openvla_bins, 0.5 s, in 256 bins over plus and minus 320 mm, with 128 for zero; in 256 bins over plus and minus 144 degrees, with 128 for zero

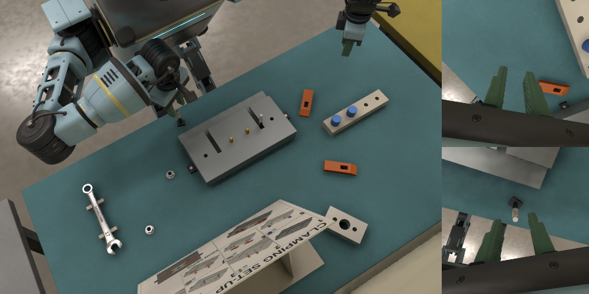R -123 -110 1071, 7 44 90, -49 80 -35, 34. L 349 -276 1077, 7 44 90, -24 88 -41, 24. Base. Camera 1002, -6 -43 -90

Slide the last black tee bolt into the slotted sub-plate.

129 132 136 128 128 128 80 128 128 128 128 128 128 55 128 128 128
